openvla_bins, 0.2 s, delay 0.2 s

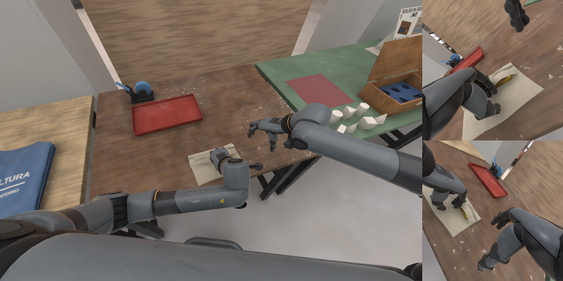R 199 1 655, 0 58 81, -69 -59 42, 86, tips 17 -5 124, 28 97 124, 6 98 124, -13 41 67. L 43 99 686, -3 51 86, 36 81 -46, 23, tips 17 -27 123, 25 -66 124, 6 -67 124, -13 -40 66. Base. Head 6 54. Camera 634, 0 -58 -81

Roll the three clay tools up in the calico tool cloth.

128 128 128 128 128 128 229 128 128 128 128 128 128 128 128 128 128 128 128 128 128 127 128 127 128 85 128 130 128 128 128 128 128 128 128 128 128 128 128 128 128 128 128
